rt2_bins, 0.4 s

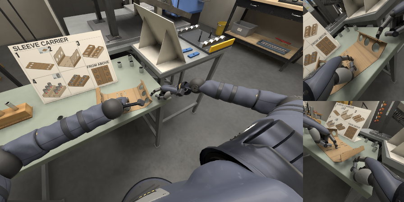R 473 -290 4, 5 40 -92, 95 26 17, 0, tips 33 78 95, 29 110 121, 6 41 64, -10 37 59, -22 37 54. L 495 -97 5, 2 -9 -100, -96 27 -4, 0, tips 33 -78 94, 29 -113 120, 5 -40 64, -10 -38 59, -22 -37 55. Base. Camera 116 -38 533, 56 -30 -77, -48 -88 0

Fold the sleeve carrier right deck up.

0 129 158 129 128 128 126 255 128 128 128 128 128 128 128 128 128 128 128 128 128 128 128 128 127 126 98 132 127 255 128 128 128 128 130 129 128 128 128 128 128 128 128 128 128 128 128 128
